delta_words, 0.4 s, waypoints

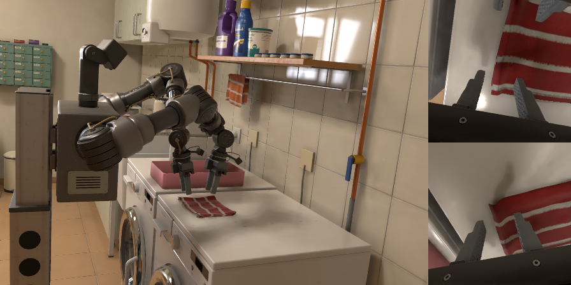R 28 481 1599, -15 98 -10, 38 -3 -92, 44. L -68 482 1563, 19 98 4, 39 -4 -92, 44. Base. Camera 1375, 2 18 98, 100 -8 0

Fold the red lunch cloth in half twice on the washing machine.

R down 2 tipaway 0 close 4 L down 2 close 3 B500500500
